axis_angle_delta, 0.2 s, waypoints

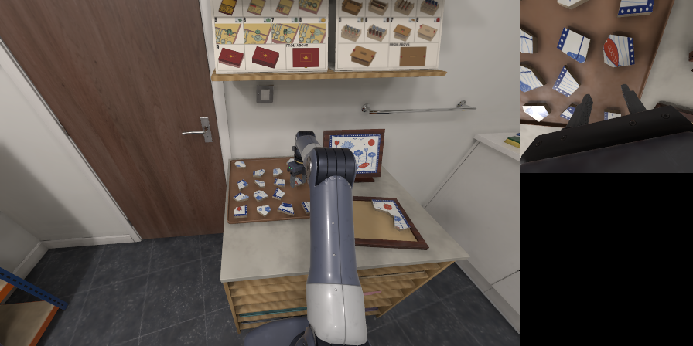R 670 -96 894, -1 0 -100, 41 -91 0, 56. Base. Camera 27 145 1492, 77 -7 -63, -10 -100 0

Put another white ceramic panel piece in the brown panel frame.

position: 1.5 4.9 0.0; rotation: 0.33 -0.10 0.94 0.3
base: 0.0 0.0 0.0
